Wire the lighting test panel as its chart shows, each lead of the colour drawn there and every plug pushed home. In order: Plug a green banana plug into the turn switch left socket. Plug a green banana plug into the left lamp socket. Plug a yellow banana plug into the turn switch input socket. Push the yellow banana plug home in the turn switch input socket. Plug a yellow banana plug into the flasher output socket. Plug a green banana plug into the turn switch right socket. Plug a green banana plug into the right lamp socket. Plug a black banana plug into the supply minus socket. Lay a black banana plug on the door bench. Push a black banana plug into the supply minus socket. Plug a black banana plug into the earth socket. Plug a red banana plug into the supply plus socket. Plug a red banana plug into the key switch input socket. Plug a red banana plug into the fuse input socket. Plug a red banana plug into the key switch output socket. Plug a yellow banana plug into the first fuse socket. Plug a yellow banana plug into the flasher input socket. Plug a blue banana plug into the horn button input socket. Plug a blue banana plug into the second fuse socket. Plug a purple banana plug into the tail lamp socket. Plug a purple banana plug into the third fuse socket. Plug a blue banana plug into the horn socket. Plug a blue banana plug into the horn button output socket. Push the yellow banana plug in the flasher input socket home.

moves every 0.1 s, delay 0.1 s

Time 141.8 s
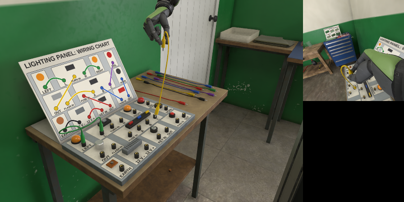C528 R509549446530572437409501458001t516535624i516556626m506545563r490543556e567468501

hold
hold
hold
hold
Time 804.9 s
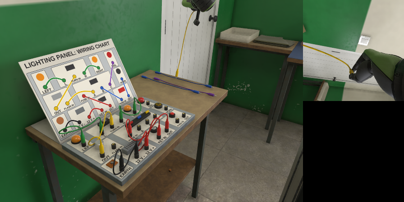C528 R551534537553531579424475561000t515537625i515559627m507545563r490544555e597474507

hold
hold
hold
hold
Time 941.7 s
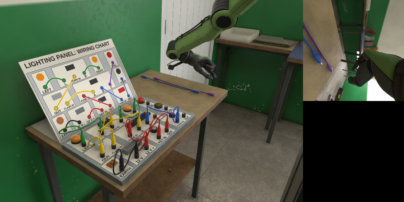C528 R573607508564554446564501577011t515528624i515565625m506543574r490540566e566530472

hold
R500505500e501506500
R500513500e501514500
R500519500e500519500
R500518500e500518500
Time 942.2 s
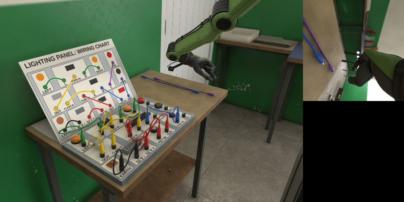C528 R573610508564554446564501577011t515528624i515565625m506543574r490540566e566533472

R499512500e500512500
hold
hold
hold
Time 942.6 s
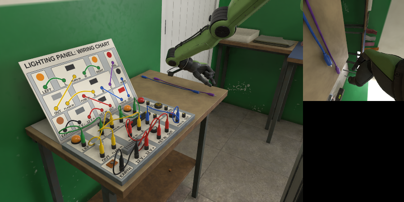C528 R573615508564554446564501577011t515528624i515565625m506543574r490540566e566539472

hold
hold
R500503500501500501500
R500506500502499502500
R500511499503499503500
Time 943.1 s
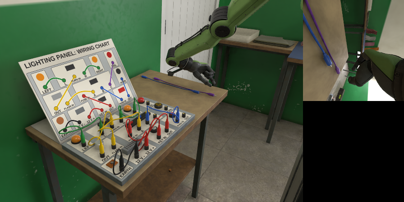C528 R573616508564555446564501577011t515528624i515565625m506543574r490540566e566538472

R501515499504499504500
R500517500505499505500
R500516500505499505500
R500514500504499505500
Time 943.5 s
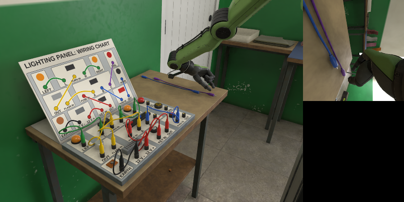C528 R573622508562561450563500578011t515528624i515565625m506543574r490540566e567540470

R500512499503499504500
R500509499502500503500
R500507499502500503500
R500505500
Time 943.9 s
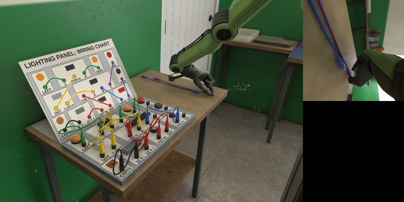C528 R573627508559566454562500578011t515528624i515565625m506543574r490540566e567541469

R501503500501500501500
R500501500
Rt501502500i501498500
Rt501507499i501493499m500500498r500501498
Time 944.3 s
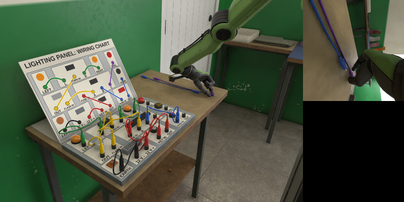C528 R573628508557568455562499578011t514528624i515565625m506543574r490540566e566541469

Rt502511498i502489497m500500497r500500497
Rt501508498i501491497m500500497r500500497
R500502499t500502500i500497499m500500497r500500497
Rt500499500i500500501m500500497r500500497
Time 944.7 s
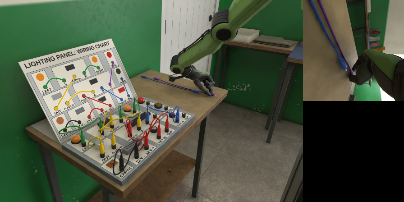C528 R573628509557568455562499578002t515535623i516559624m506543571r490540563e567541469

Rt501508498i501492498m500500497r500501498
R500502499t503518493i503483493m500500497r500501498
Rt503523491i504478490m500500497r500501498
Ri504478490m500500497r500501497
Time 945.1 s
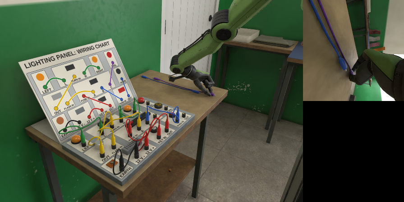C528 R573628509557568455562499578000t515536623i516559624m506544568r490541560e567541469

Rt503522491i504477490m500500497
Rr500501498
Ri503476489m500501498
hold
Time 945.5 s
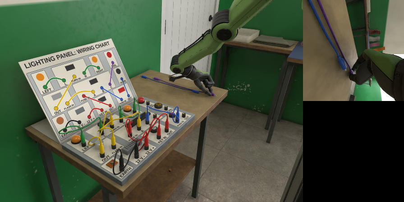C528 R573628509557568455562499578000t515537623i516558624m506544564r490542557e567541469

hold
hold
hold
hold
hold
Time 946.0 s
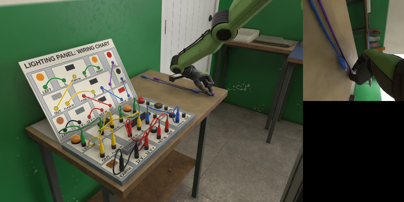C528 R573628509557568455562499578000t515537623i516558624m506545563r490543556e567541469

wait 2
R499501499
R499498499
R499494500499502499500
R499490501499503497500t503520492i504480491m500501499r500501499
R498488502500503496500t502512496i502488496
R499487502500503496500t501508498i501491498
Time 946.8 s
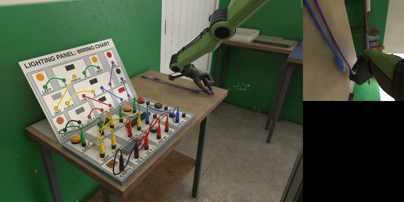C528 R573626509558567453564499577000t515536623i516558624m506545563r490543556e565539469

R500489502499503498500i501491497
R501493501499502499500
R500496500500501499500t502511497i502489496
hold
